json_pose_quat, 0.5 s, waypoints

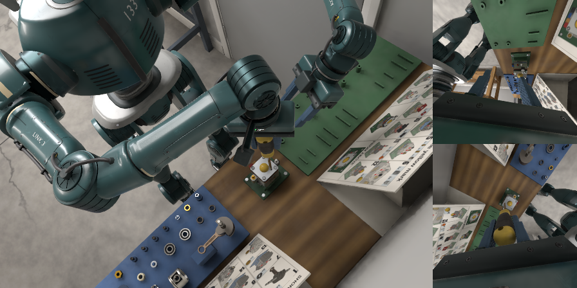R 461 74 255, 0 0 -100, -75 -66 -1, 33. L 417 198 160, -22 -54 -81, 93 -38 0, 60. Base. Camera 692 -94 888, -42 14 -89, 66 72 -20
{"right": {"position": [0.461, 0.074, 0.255], "rotation": [0.003, -0.912, 0.409, -0.001], "gripper": 0.033}, "left": {"position": [0.417, 0.198, 0.160], "rotation": [0.172, 0.790, 0.530, -0.256], "gripper": 0.060}, "base": [0.000, 0.000, 0.000]}

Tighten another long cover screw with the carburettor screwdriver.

{"right": {"position": [0.459, 0.057, 0.254], "rotation": [0.001, -0.994, -0.112, 0.001], "gripper": 0.000}}
